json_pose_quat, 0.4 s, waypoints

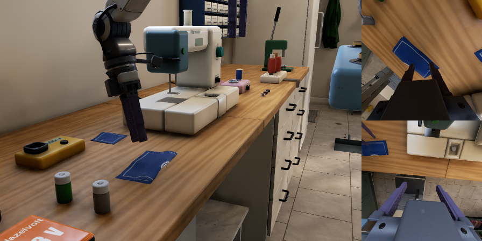R 605 -177 272, 0 0 -100, 0 -100 0, 80. L 740 101 56, -30 10 -95, 75 -59 -30, 40. Camera 357 694 285, 41 -87 -27, -90 -43 -1
{"right": {"position": [0.605, -0.177, 0.272], "rotation": [0.000, 1.000, 0.000, 0.000], "gripper": 0.080}, "left": {"position": [0.740, 0.101, 0.056], "rotation": [0.112, -0.883, -0.441, 0.112], "gripper": 0.040}}

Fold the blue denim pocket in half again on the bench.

{"left": {"position": [0.727, 0.075, 0.051], "rotation": [0.068, -0.970, -0.227, 0.053]}}
